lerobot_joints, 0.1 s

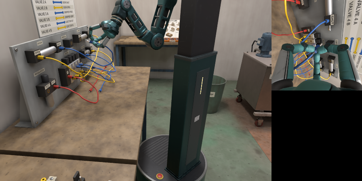R joints -75 11 133 13 -110 64, 223 429 1120, 55 64 -54, 77 -13 62, 11, tips 0 -15 136, 9 5 133, -13 8 136. Torso joints 795. Base. Camera -690 864 1290, 71 -56 -42, -62 -78 -2
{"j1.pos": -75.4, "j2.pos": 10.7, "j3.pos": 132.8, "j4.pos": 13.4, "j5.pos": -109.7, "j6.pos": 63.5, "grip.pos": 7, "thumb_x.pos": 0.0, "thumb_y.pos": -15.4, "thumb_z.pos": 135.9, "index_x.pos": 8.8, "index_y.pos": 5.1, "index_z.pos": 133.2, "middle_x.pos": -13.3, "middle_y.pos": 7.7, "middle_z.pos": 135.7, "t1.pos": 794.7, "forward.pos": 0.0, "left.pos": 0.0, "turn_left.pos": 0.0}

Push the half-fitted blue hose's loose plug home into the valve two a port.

{"j1.pos": -72.6, "j2.pos": 9.0, "j3.pos": 129.7, "j4.pos": 9.4, "j5.pos": -107.3, "j6.pos": 66.7, "grip.pos": 0, "thumb_x.pos": 0.0, "thumb_y.pos": -8.4, "thumb_z.pos": 130.9, "index_x.pos": 6.9, "index_y.pos": 4.6, "index_z.pos": 132.0, "middle_x.pos": -6.3, "middle_y.pos": -0.3, "middle_z.pos": 129.7, "t1.pos": 794.7, "forward.pos": -0.1, "left.pos": 0.0, "turn_left.pos": 0.0}
